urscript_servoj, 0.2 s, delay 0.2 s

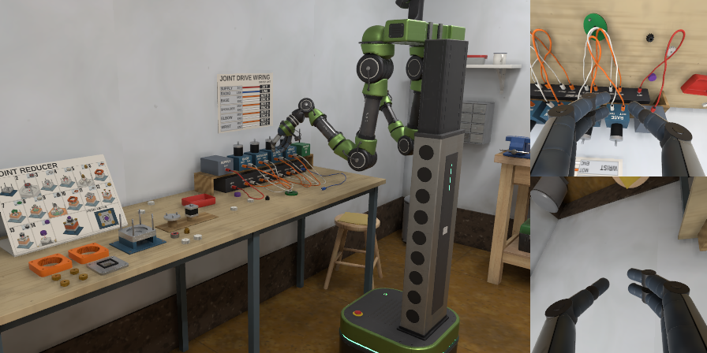R joints 20 0 139 -49 -80 -95, 490 -476 1160, 69 -41 -60, 33 91 -24, 25, tips 0 -21 145, 12 20 146, -12 20 146. L joints 7 0 132 -35 -94 -103, 512 324 1050, 50 -2 -86, 5 100 1, 24, tips 0 22 145, 12 -20 146, -12 -20 146. Torso joints 678. Base. Camera -923 1961 1443, 66 -71 -24, -73 -68 0
servoj([0.3416, 0.0046, 2.4184, -0.8521, -1.4019, -1.6610]) # right
rq_move(205) # right
set_thumb([0.000, -0.021, 0.145]) # right
set_index([0.012, 0.020, 0.146]) # right
set_middle([-0.012, 0.020, 0.146]) # right
servoj([0.1220, -0.0079, 2.3031, -0.6060, -1.6383, -1.8048]) # left
rq_move(206) # left
set_thumb([0.000, 0.022, 0.145]) # left
set_index([0.012, -0.020, 0.146]) # left
set_middle([-0.012, -0.020, 0.146]) # left
set_torso([0.678])
set_base([0.000, 0.000, 0.0000])

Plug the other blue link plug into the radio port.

servoj([0.1630, -0.1682, 2.4923, -0.8388, -1.3375, -1.7533]) # right
rq_move(206) # right
set_index([0.012, 0.020, 0.147]) # right
servoj([0.2487, -0.0019, 2.3871, -0.7266, -1.5282, -1.7649]) # left
set_thumb([0.000, 0.022, 0.146]) # left
set_middle([-0.012, -0.021, 0.147]) # left
